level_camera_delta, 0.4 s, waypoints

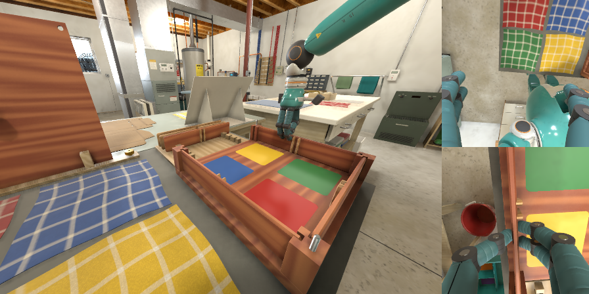R 225 173 467, 1 100 -8, -77 -5 -64, 2, tips 0 -10 144, 12 9 146, -12 9 146. L -363 -271 -115, 0 100 0, 75 0 67, 126, tips 0 75 145, 12 -74 147, -12 -74 147. Base. Head -42 25. Camera 254, 0 42 91, 100 0 0

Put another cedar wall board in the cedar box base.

R500505501500500500498t500521489i500482491m500483492 L500500500500500500500 B500500500
